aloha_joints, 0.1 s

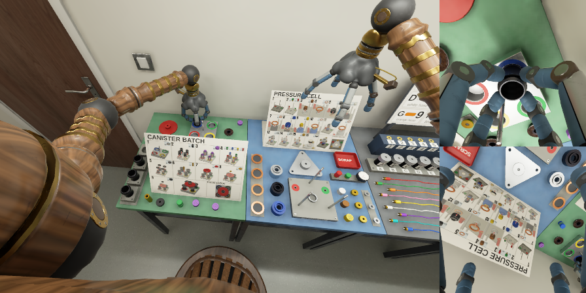R joints 35 73 -63 90 72 -116 -43, 751 -214 1236, 0 0 -100, 0 100 0, 195, tips 0 -110 179, 109 0 179, 0 109 179, -109 0 179. L joints 47 66 -91 71 67 -81 -127, 778 379 921, 0 1 -100, 88 47 0, 38, tips 0 27 179, 28 -1 178, 0 -30 179, -29 0 179. Torso joints 486. Base. Camera 108 23 1720, 54 18 -82, 31 -95 0
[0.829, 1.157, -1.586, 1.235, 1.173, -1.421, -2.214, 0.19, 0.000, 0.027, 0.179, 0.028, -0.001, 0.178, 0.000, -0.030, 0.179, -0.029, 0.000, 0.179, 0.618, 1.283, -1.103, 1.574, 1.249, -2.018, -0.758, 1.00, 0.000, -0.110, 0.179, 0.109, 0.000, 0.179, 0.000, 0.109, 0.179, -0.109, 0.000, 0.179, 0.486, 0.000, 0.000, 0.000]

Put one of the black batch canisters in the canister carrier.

[0.827, 1.156, -1.586, 1.233, 1.173, -1.421, -2.215, 0.22, 0.000, 0.031, 0.179, 0.032, 0.000, 0.179, 0.000, -0.033, 0.179, -0.032, -0.001, 0.179, 0.618, 1.283, -1.102, 1.574, 1.249, -2.018, -0.758, 1.00, 0.000, -0.110, 0.179, 0.109, 0.000, 0.179, 0.000, 0.109, 0.179, -0.109, 0.000, 0.179, 0.486, 0.000, 0.000, 0.000]
